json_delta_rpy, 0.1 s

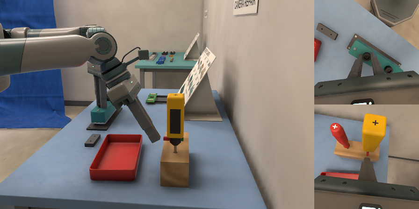R 745 -554 113, 49 -9 -87, -19 -98 0, 0. L 566 -140 82, 0 0 -100, -51 86 0, 28. Camera 695 -1205 402, 8 95 -30, 100 -9 0

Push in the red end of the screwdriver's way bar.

{"right": {"position": {"x": 2.6, "y": -0.1, "z": -0.2}}, "left": {"position": {"x": 0.0, "y": -0.2, "z": 0.3}, "rotation": {"roll": -0.1, "pitch": 0.0, "yaw": 11.9}, "grip": 0.14}}
